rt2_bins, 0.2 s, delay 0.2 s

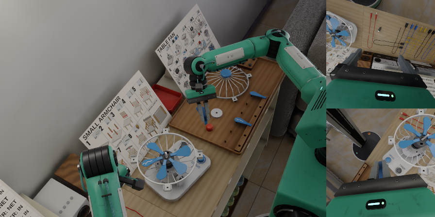R 489 -160 256, -38 44 -82, 77 64 -1, 11. L 537 334 428, 0 0 -100, 0 100 0, 110. Base. Camera 140 598 1322, 37 -53 -76, -87 -47 -10

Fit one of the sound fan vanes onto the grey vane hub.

0 145 157 128 127 127 108 237 128 128 128 128 128 128 0 128 128 128
